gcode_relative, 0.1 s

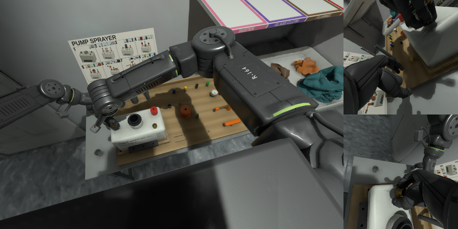R 390 142 195, -16 -18 -97, 63 74 -25, 28, tips 13 19 104, 21 59 105, 5 60 105, -8 35 47, -18 35 43. L 513 209 131, 0 0 -100, -18 98 0, 49, tips 12 -8 104, 20 -69 105, 5 -70 105, -8 -34 55, -18 -33 50. Base. Head -15 61. Camera 117 -14 682, 46 -13 -88, -26 -97 0

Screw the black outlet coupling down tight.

T1 G91 G1 X0.5 Y0.2 Z0.4 A0.1 B0.1 C-11.9 S12.8
T2 G91 G1 X-0.2 Y0.3 Z0.1 A0.0 B0.0 C0.0 S49.1
